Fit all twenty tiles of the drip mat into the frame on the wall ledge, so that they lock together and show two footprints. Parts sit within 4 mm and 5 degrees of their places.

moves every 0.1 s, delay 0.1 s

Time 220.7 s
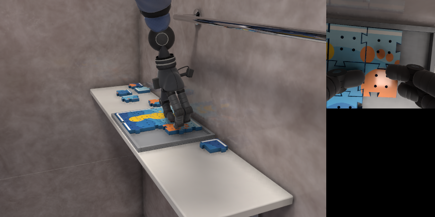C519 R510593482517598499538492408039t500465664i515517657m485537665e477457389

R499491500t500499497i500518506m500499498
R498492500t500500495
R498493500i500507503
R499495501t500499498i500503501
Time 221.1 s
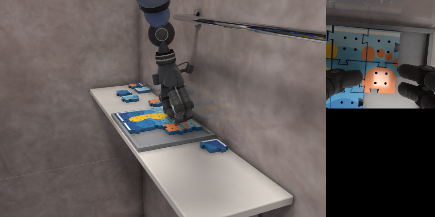C519 R510589482517598499538492408050t500463663i515535663m485537664e476455389

Rt500499499
hold
hold
R496494502e499496503
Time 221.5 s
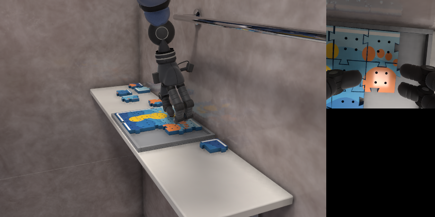C519 R510589482517598499538492408052t500462662i515536663m485537664e476455389

R494490507500500499500
R491490523500501496500
R489495540501501493500
R487500554501501490500
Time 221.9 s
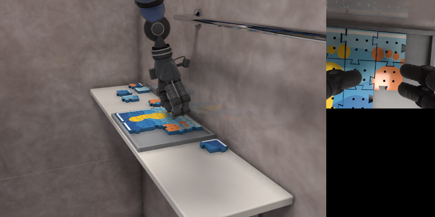C519 R507586488521598499537491408052t500462662i515536663m485537664e476452392

R487502560501501489500e503501561
R486501561501501489500e500500565
R487499559501501489500e497502564
R488498559502502489500e494502564
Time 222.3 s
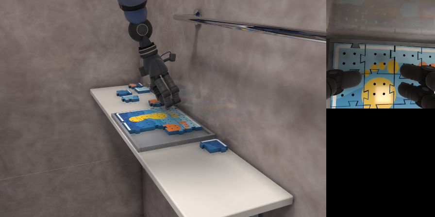C519 R503587513535594499534487407052t500462662i515536663m485537664e477451417

R488499557502502490500
R488499550501501491500
R488501540501500492500
R493504525501500494500
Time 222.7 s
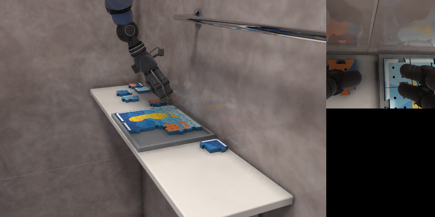C519 R499587536547588500530484406052t500462662i515536663m485537664e473452444

R497506512
R499504504
hold
hold
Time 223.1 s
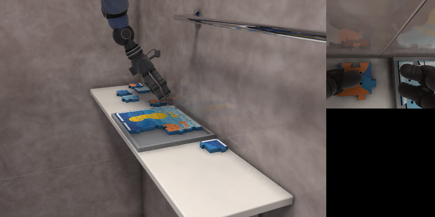C519 R498589541550586500529484406052t500462662i515536663m485537664e471454452

hold
R499504501500500499500
R499510500
R498511500
R499508500
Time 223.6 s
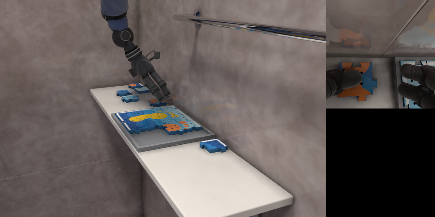C519 R498591541551586500529483406052t500462662i515536663m485537664e472456453

R499505500
R498502500
R495501499
R491501497t500499501
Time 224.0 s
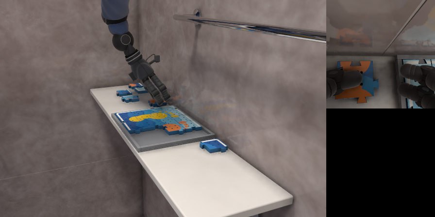C519 R498594541551586501529484406051t500462661i515536663m485537664e472458453

R484500494t500499502
R479500492t500498502
R475500490e498497503
R475500489t500497502e498496503
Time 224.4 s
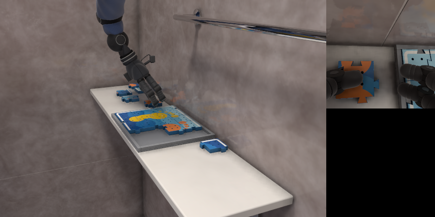C519 R492594539551586501529484406051t500463662i515536663m485537664e472457453

R475500490
R476500492
R480501494
R487501496t500497501
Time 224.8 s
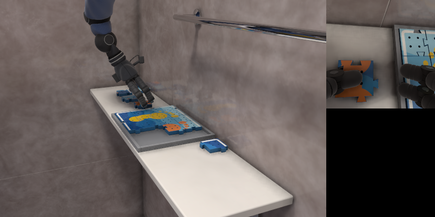C519 R483594534551586501529484406052t500462662i515536663m485537664e471455454

R494498498
R498494499
R499490499
R498487499t500501500
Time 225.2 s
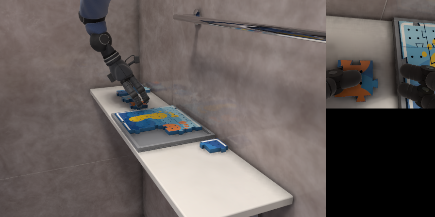C519 R480593533551586501529484406054t500460663i515536663m485537664e471454454

R498490500t500502499
hold
hold
hold
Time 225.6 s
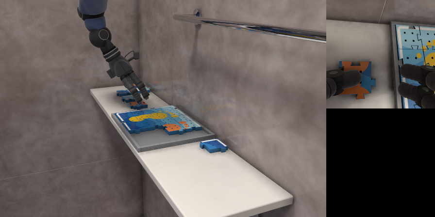C519 R479590533551586501529483406052t500462662i515536663m485537664e470452453

hold
R499492500
R499487501500500503500
R497490505498500512500
R496497511496499522500
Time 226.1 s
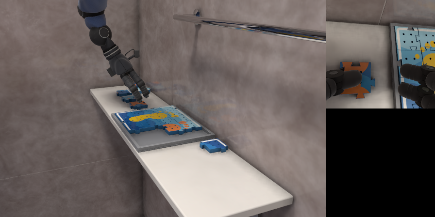C519 R479587533550587500529484406052t500462662i515536663m485537664e470450452

R495502516494499530500e510518486
R494505518494499533500e509524497
R495504517495499530500
R496504513496500524500
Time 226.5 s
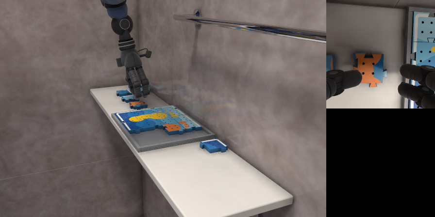C519 R476588539514599494535489407052t500462662i515536663m485537664e473456447

R497505508497500516500
R498507504498500508500
R499504501
R498502500
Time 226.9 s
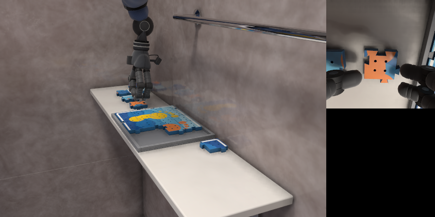C519 R475591542489599489538494408052t500462662i515536663m485537664e475463451

hold
hold
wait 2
R499503500
R498507500
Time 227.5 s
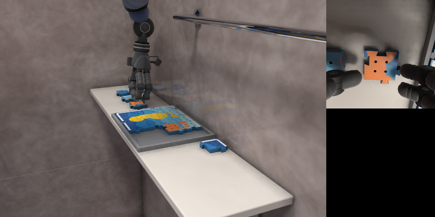C519 R475592542489599489538494408052t500462662i515536663m485537664e475464451

R498509500501500500500
R498508500
R498506500
R498504500
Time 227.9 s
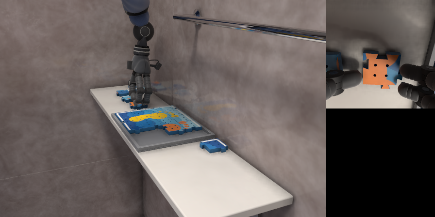C519 R475596542489599490538495407052t500462662i515536663m485537664e476466450

R499502500
hold
R499499501
hold
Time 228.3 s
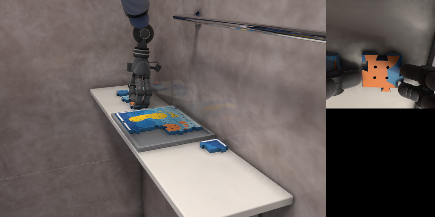C519 R475597542489599490538495407052t500462662i515536663m485537664e476467450

Rt500503497i500496497m500496496
Rt500511496i500488496m500488496
Rt500511497i500489497
Rt500497502i500502500m500494499
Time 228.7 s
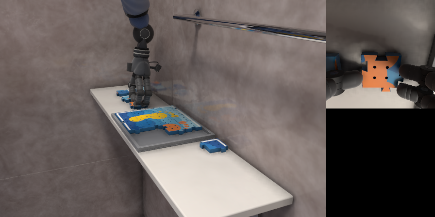C519 R474597542489599490538495407045t500465660i515533661m485533661e476467451

Rt500500499i500498498m500499499
Rt500501499i500497497
Rt500503497i500497498
Ri500496499m500499500
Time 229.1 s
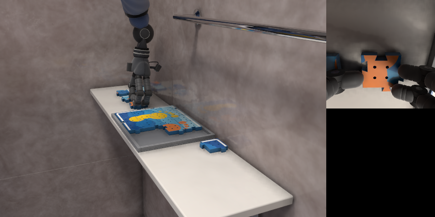C519 R474597542489599490538495407043t500465660i515533660m485527660e476467451

Rt500504498
Rt500504498i500495499m500498499
Rm500498499
Rt500505498i500494498
